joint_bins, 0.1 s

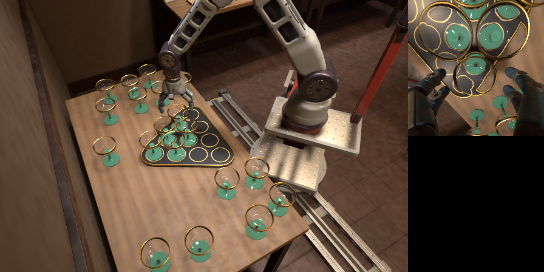R joints 76 33 111 0 36 -7, 422 -500 125, 0 0 -100, 37 -93 0, 103, tips 19 -60 147, 18 59 147, -18 59 147, -18 -59 147. Torso joints 380. Base. Camera 1179 -32 927, -61 -28 -75, -39 92 -2

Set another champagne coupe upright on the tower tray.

123 125 128 128 131 137 210 128 128 128 128 128 128 128 128 128 128 128 128 128 128 128 128
